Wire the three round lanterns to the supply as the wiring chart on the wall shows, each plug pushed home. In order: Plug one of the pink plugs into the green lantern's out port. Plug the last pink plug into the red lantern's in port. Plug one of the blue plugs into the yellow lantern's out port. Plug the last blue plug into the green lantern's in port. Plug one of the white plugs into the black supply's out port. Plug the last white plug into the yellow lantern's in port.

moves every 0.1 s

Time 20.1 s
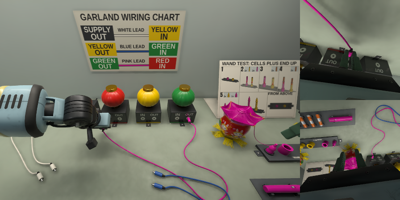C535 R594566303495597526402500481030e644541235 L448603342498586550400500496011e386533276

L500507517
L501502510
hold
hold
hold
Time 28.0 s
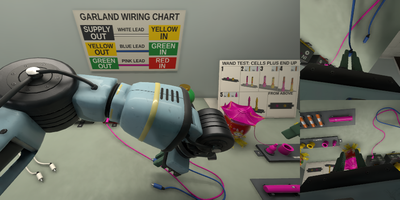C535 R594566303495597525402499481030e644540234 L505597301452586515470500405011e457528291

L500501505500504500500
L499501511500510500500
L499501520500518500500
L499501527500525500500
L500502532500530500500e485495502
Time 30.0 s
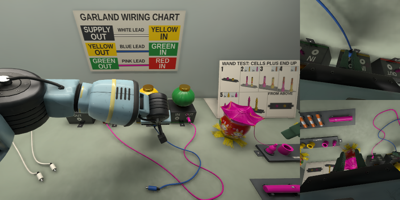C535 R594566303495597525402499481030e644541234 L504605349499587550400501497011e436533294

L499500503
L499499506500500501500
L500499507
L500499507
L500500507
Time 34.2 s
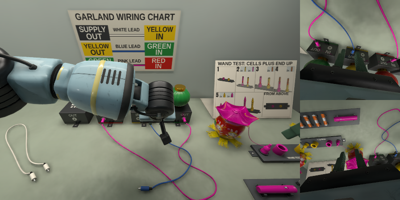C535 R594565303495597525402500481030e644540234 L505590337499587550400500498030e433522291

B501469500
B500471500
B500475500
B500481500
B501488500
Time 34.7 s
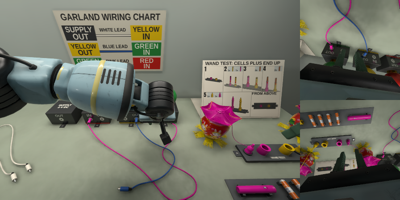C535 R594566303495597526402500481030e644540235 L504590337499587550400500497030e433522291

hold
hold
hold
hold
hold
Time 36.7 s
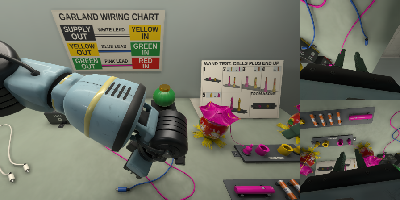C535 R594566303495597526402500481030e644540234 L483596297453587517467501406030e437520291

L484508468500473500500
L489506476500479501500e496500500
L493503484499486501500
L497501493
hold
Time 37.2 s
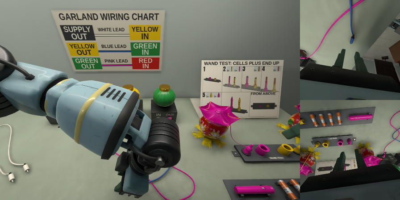C535 R594566303495597526402500481030e644540234 L478598286449586500500500400030e434521291

L500500500
hold
L500501500
L501506500500499499500
L501512499
L501517500
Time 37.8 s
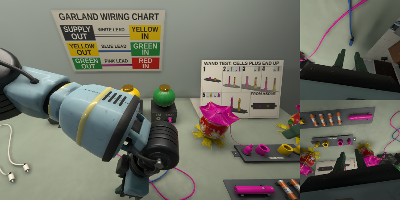C535 R594565303495597526402500481030e644540234 L478601286450587500501500400030e434523292

L501521500
L500522500
L500519500
L500514500
L500509500
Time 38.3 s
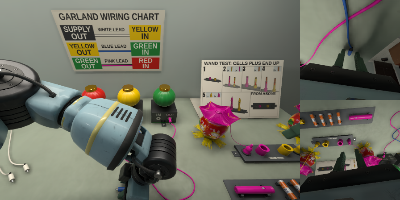C535 R594566303495597526402500481030e644540234 L478611286450587500501500400030e437529294

L500505500
hold
L500501500500500500470
hold
hold
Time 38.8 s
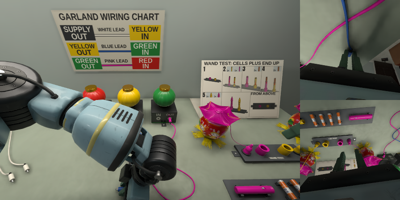C535 R594566303495597526402500481030e644540234 L478612286450587500500500400013e437530294

hold
L500499500
L500493500
L501485502
L502476504
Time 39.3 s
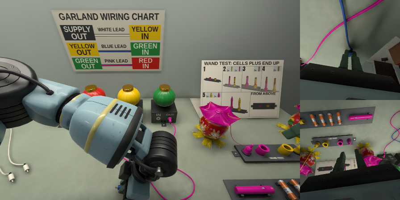C535 R594566303495597526402500481030e644540234 L478607286450587500500500400011e436528293

L503470506
L503473505
L501480503
L500490502
L500497501500500500500
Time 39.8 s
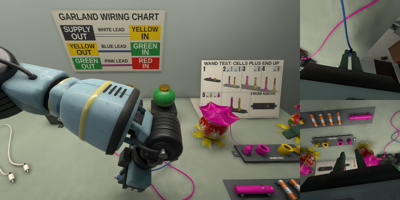C535 R594566303495597526402500481030e644540234 L479597288450587500500500400011e434522292

hold
hold
L504500505500505500500e504496499
L508501512500511500500
L512502522500519500500
L516502530500526500500
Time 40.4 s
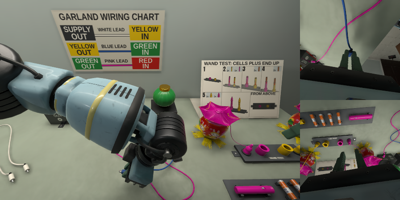C535 R594566303495597526402500481030e644540235 L482597294451587507484500401011e437522292

L520502536501531500500
L522502538501533499500
L523502538500534499500
L524502538500534500500e505500500
L524502538501534500500e502500500
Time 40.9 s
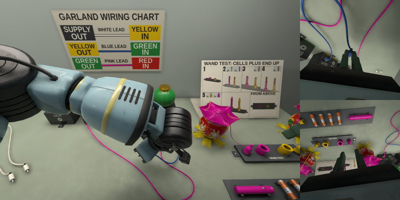C535 R594566303495597526402500481030e644540234 L494599314464587534431499428011e442523292

L524502537501534499500e497503501
L524503537500534499500e495506502
L524503538500534499500e495506502
L523506539501532499500
L520510539501528499500
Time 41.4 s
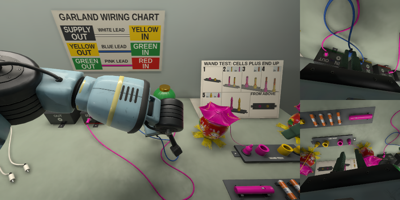C535 R594566303495597526402500481030e644541234 L507600335491587549402500482011e440526293

L512512535500518500500
L504512528
L501508519
L500503511
L500500505
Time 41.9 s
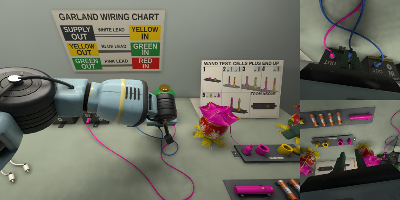C535 R594566303495597526402500481030e644540234 L509605348499587550400500498011e442533294

L500500501500500499500
hold
L500500500
hold
L501500503
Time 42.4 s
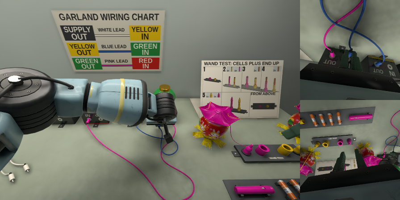C535 R594566303495597526402500481030e644540234 L509605348499587550400501498011e442533294

L500500506500499501500
L500500506
L501500506
L501499507
L500499508
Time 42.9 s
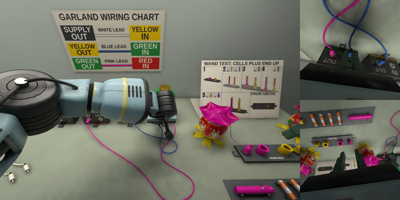C535 R594566303495597526402500481030e644540234 L510605352498587550400500497011e443534294

L500500508
L500500508
L500500510
L500500511
L500500509
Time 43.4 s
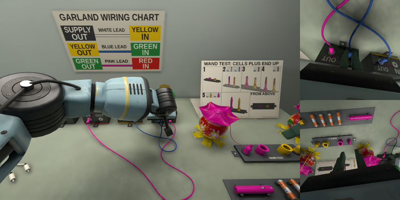C535 R594566303495597526402500481030e644541235 L510605355498587549400499497011e445535295

hold
L500500502
L500501498
hold
hold
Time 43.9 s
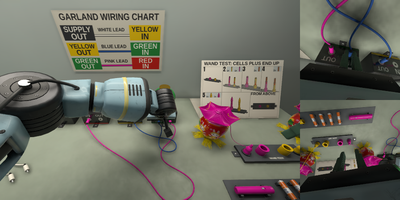C535 R594566303495597525402500481030e644540234 L509605354498587550400500497011e444535294

L501500498500501500500
hold
hold
L501500498499500500519
hold
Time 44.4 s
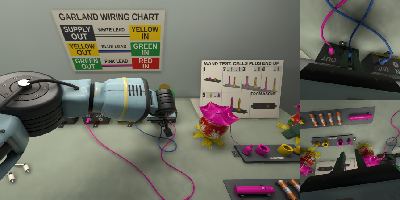C535 R594566303495597525402500481030e644540234 L509605355498586550400500497011e444535294

L500500498
hold
hold
hold
L500495498
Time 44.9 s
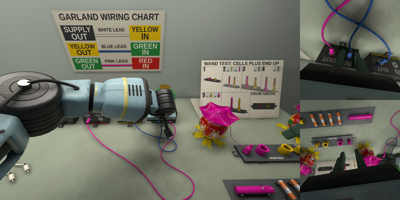C535 R594566303495597526402500481030e644540234 L510605354499587550400500497030e444535294

L500488494
L500478488
L500471482
L500472474
L501479468
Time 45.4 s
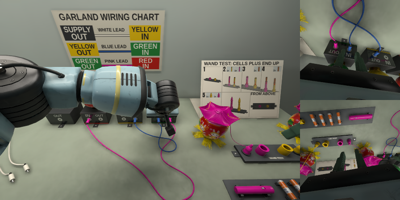C535 R594566303495597526402500481030e644540234 L510593346499587550400500497030e440526293

L501488472
L500495480
L500499490
hold
hold
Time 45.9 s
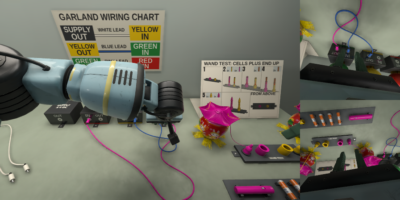C535 R594566303495597526402500481030e644540234 L510590337499587550400500497030e438522292

hold
B500502500
B500504500
B500506500
B500509500
B500512500
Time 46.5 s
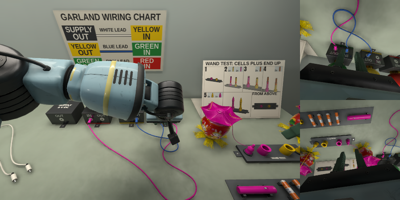C535 R594566303495597526402500481030e644540234 L510590337498587550400500497030e438522292

B500514500
B499516500
B499518500
B500521500
B500523500
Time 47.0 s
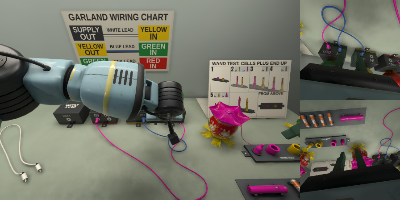C535 R594566303495597526402500481030e644541235 L510590337498587550400500497030e438522292

B500525500
B499527500
B499529500
B499531500
B500533500
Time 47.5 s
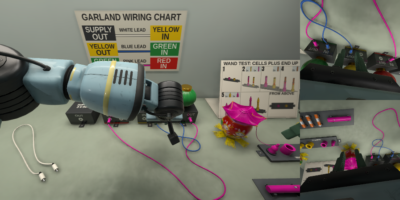C535 R594566303495597526402500481030e642541235 L510590337498587550400500497030e436522292

B500534500
B499535500
B499536500
B499537500
B499538500
